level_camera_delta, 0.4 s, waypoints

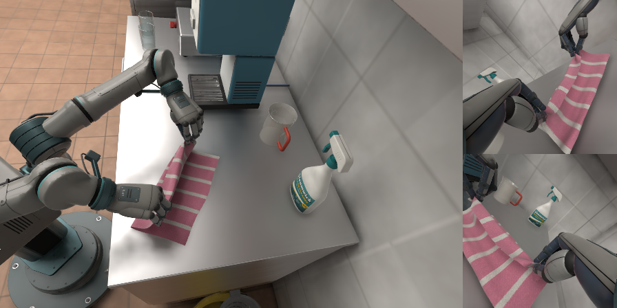R -86 590 238, 29 96 3, 96 -29 7, 0, tips 15 47 122, 21 60 122, 4 59 123, -13 53 120, -28 56 107. L -38 586 458, 19 96 -21, -62 29 73, 0, tips 15 -44 121, 21 -57 122, 4 -56 122, -12 -51 119, -28 -53 107. Camera 1572, 13 81 58, 99 -16 0

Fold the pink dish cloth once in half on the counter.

R493493511500494504500t502516493i499491498m500497499l500500500 L481485514502494502500t502486494i499509497m500502499r500500500
